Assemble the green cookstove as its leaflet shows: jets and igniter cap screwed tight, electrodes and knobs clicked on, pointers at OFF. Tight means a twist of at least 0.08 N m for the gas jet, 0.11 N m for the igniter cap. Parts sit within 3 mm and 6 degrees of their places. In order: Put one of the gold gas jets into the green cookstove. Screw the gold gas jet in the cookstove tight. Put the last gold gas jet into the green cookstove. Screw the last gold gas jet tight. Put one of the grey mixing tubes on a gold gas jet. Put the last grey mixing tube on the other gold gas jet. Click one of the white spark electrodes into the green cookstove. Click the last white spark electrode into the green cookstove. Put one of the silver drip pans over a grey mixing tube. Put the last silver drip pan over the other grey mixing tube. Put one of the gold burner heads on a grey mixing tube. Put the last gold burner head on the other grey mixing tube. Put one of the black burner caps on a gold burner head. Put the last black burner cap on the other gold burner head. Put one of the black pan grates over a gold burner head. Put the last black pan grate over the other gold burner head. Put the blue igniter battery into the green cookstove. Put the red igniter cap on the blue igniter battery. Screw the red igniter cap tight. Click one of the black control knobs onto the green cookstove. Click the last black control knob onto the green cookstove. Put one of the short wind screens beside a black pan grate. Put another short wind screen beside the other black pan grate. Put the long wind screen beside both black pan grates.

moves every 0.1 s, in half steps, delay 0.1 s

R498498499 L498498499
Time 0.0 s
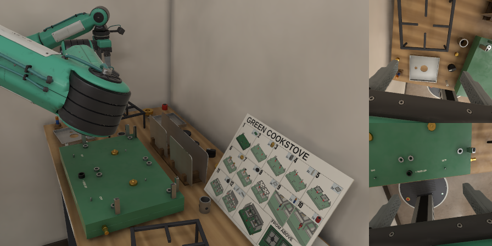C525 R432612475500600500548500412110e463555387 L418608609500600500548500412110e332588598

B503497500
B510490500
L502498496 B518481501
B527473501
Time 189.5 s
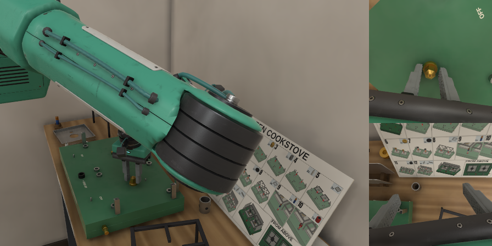C525 R521613447544584532559500419110e507547339 L463662484501600499405501531029e408599559

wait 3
L497498501
hold
hold
L497500501500500500493
hold
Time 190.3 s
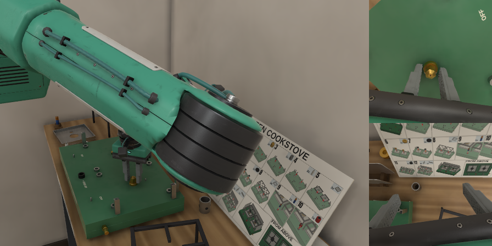C525 R521613447544584532559500419110e507547339 L463661484501600499405501530029e408599559

L497498501500500500493
hold
L497498501500500500493
hold
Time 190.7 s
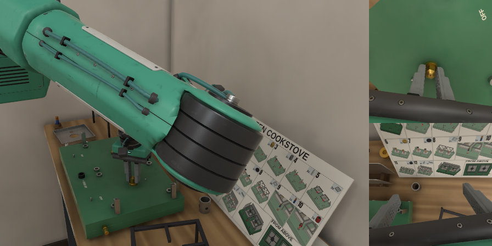C525 R521613447544584532559500419110e507547339 L463662484501600499405501530018e408599559

hold
L497498501500500500504
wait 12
L497498501500504500500
L497498501500512500500
L498498499500520500500
L498498499500520500500
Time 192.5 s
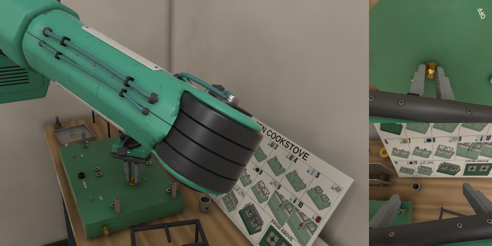C525 R521613447544584532559500419110e507547339 L463662484500600499406501534018e408599559

L497498501500498500500
hold
hold
hold
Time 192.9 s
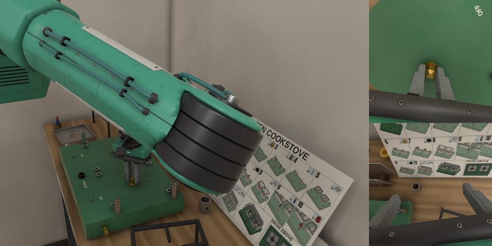C525 R521613447544584532559500419110e507547339 L463662484500600499407500537019e409598559

hold
L497498501500500500514
L497498501500500500511
hold
hold
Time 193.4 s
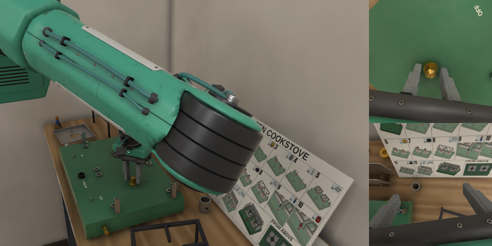C525 R521613447544584532559500419110e507547339 L463662484500600499407500537029e409598559

hold
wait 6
L497480501501496498525
L497460501501494498500
L498444506500490500500
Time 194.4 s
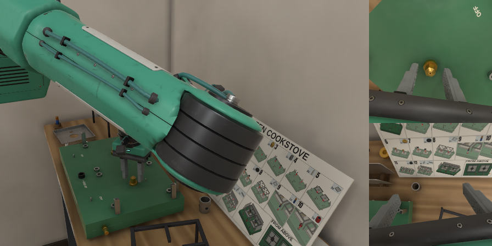C525 R521613447544584532559500419110e507547339 L463659484501600500406501535053e409598559

L495436513500488500500
L486444538500484500500
L478462562500480500500
L473480578500478500500
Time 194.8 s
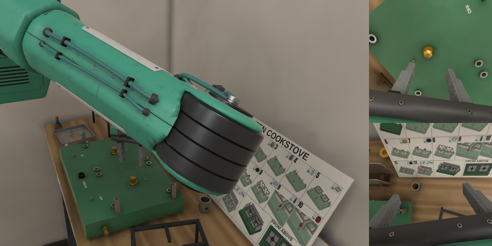C525 R521613447544584532559500419110e507547339 L462647489501600500403501525054e408596564

L472490581500480500500
L475494583500480500500
L478496582500480500500
L475498583502480501500
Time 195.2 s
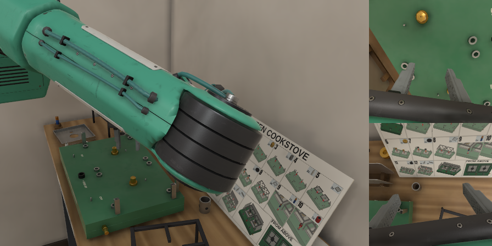C525 R521613447544584532559500419110e507547339 L457644507501600500400501509054e396591575

L474496582500480500500
L474498582500480500500
L475498583500480500500
L477496586500480500500
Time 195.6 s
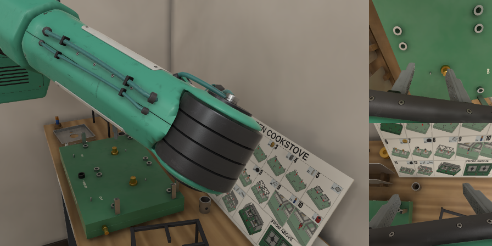C525 R521613447544584532559500419110e507547339 L451644526501600500400501493054e382584585

L477496586500480500500
L475494583500480500500
L476494581502482501500
L477494579502482501500
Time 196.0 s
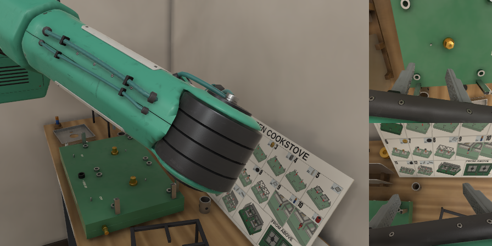C525 R521613447544584532559500419110e507547339 L447643544501600500402501478054e369576592

L477494584500480500500
L475496583500480500500
L474502582500480500500
L477514579500482500500
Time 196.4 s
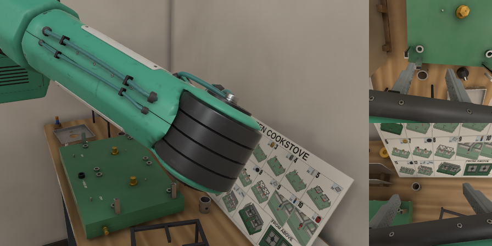C525 R521613447544584532559500419110e507547339 L442643563500600500407500464054e358567596

L485524576500484500500
L490542563500488500500
L493560547501490498500
L493564525
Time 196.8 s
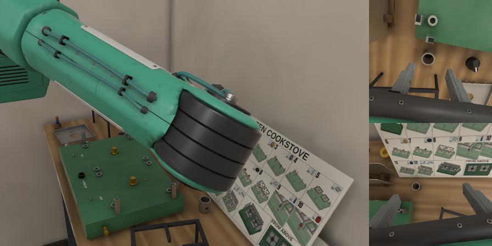C525 R521613447544584532559500419110e507547339 L439650579500600500411500454054e353563597

L496558509
L498544499502500501500
L499530497
L499514497
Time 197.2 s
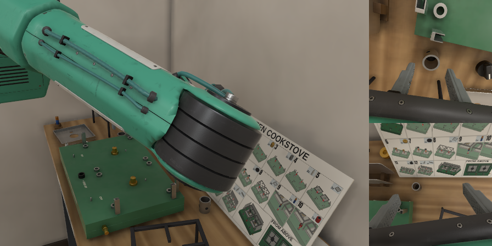C525 R521613448544584532559500419110e507547339 L438662581500600500412500452054e354568595

L498504499
hold
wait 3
L499498497
L502498496
